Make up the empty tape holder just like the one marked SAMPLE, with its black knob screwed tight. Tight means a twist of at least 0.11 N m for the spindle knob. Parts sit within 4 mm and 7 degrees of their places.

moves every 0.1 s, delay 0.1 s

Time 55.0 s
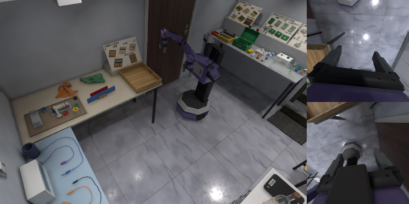C547 R546778716501600497455503589094e607768752 L603780605499600501545501411094e668766638

hold
R500499500 L500499500
R500495500e500495500 L500495500e500495500
R500490500e500490500 L500490500e500490500
R500483500e501482500 L500483500e501482500
R500477500e500477500 L500477500e500477500
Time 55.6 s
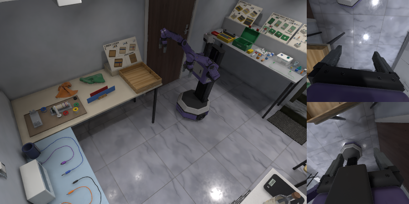C547 R546776716502600497455503589094e607766752 L602778605499600501545501411094e668764637

R500471500e499474498 L500471500e498474500
R500466500e499473497 L500466500e495474499
R500464500e499471496 L500464500e494474498
R500464500e500469498 L500464500e496472498
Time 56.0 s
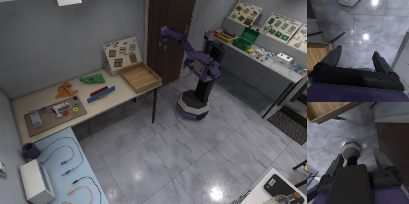C547 R546768716501600497455503589094e607757751 L603770605499600501545501411094e667756637

R500464500e501468499 L500465500e497471499
R500466500e500468500 L500467500e499469500
R500465500e501468500 L500466500e499469500
R500466500e500468500 L500466500e500468500
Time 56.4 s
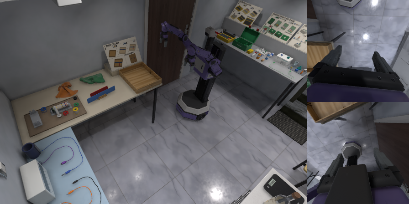C547 R546757716501600497455503589094e607747751 L603759605499600501545501411094e666747637

R500466500e500468500 L500466500e500468500
R500467500e500468500 L500467500e500468500
R499467500e500468500 L500468500e500468500
R499467500e499468501 L500468500e500468500
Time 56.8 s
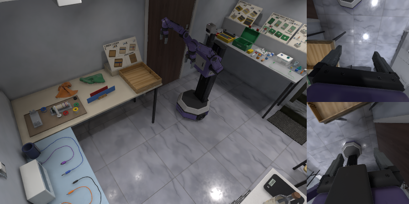C547 R546747716501600497455503589094e607737751 L603749605499600501545501411094e666737637

R499467500e499468501 L500468500e501467500
R500466500e500468501 L500466500e500468500
R500467500e500468501 L500467500e501468500
R500467500e500468500 L500467500e500468500
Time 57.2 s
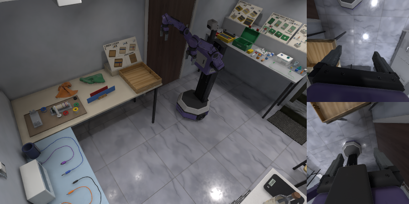C547 R546737716501600497455503589094e607727751 L602739605499600501545501411094e666727637

R500466499e500468500 L500467500e500468501
R500467499e500468500 L500468500e500468501
R500467499e500468500 L500467500e500468501
R500467500e500468501 L500467500e500468500
